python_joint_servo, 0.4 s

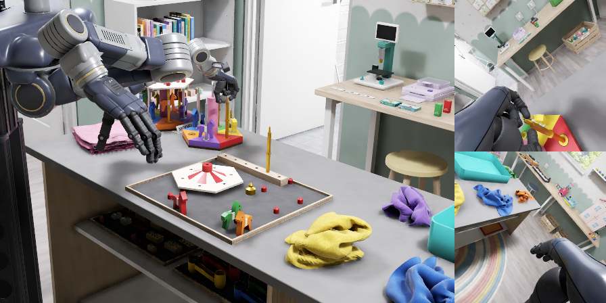R joints 3 106 62 109 -76 -112 -86, 298 -469 386, 1 0 -100, 94 -34 2, 96, tips 15 -12 123, 21 106 124, 4 106 125, -13 107 122, -28 104 102. L joints 77 54 -53 78 24 -74 25, 456 617 161, 4 8 -100, -68 -73 -9, 9, tips 18 -30 106, 18 -64 108, 7 -44 73, -10 -39 63, -22 -41 57. Torso joints 576. Base. Camera 502 -1612 816, -2 94 -35, 100 3 2
right.servo_j([0.058, 1.851, 1.077, 1.902, -1.332, -1.958, -1.507])
right.gripper.move(0.096)
right.move_thumb(0.015, -0.012, 0.123)
right.move_index(0.021, 0.106, 0.124)
right.move_middle(0.004, 0.106, 0.125)
right.move_ring(-0.013, 0.107, 0.122)
right.move_little(-0.028, 0.104, 0.102)
left.servo_j([1.344, 0.944, -0.930, 1.354, 0.424, -1.286, 0.436])
left.gripper.move(0.009)
left.move_thumb(0.018, -0.030, 0.106)
left.move_index(0.018, -0.064, 0.108)
left.move_middle(0.007, -0.044, 0.073)
left.move_ring(-0.010, -0.039, 0.063)
left.move_little(-0.022, -0.041, 0.057)
torso.move(0.576)
base.move(0.000, 0.000, 0.000)

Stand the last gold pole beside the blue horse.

right.servo_j([0.058, 1.847, 1.081, 1.903, -1.329, -1.954, -1.507])
left.servo_j([1.270, 1.055, -0.909, 1.429, 0.463, -1.463, 0.529])
left.move_index(0.017, -0.065, 0.108)
left.move_ring(-0.010, -0.040, 0.066)
left.move_little(-0.021, -0.039, 0.059)
torso.move(0.577)
